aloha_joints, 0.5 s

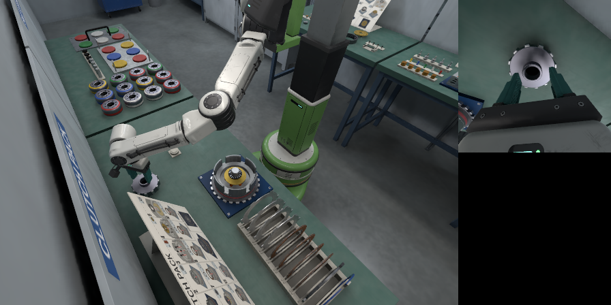R joints -37 72 100 61 -79 -73 114, 898 11 928, 0 0 -100, 62 -78 0, 58. Torso joints 575. Base. Camera 943 669 1721, -39 -53 -75, -81 58 1
[-0.639, 1.256, 1.741, 1.057, -1.375, -1.276, 1.993, 0.61, 0.575, 0.000, 0.000, 0.000]

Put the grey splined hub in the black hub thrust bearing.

[-0.646, 1.252, 1.744, 1.062, -1.370, -1.270, 1.993, 0.61, 0.575, 0.000, 0.000, 0.000]
